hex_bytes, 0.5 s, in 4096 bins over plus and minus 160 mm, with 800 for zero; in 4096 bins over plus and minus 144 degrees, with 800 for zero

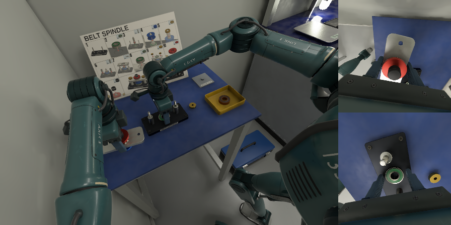R -81 515 414, -1 100 0, -40 0 92, 58. L -200 431 261, 1 100 1, -26 -1 96, 58. Base. Camera 545, -9 77 64, 99 11 0

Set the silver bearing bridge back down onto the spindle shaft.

7F18196CF7FE8067DC78E800800800800800800910800800800
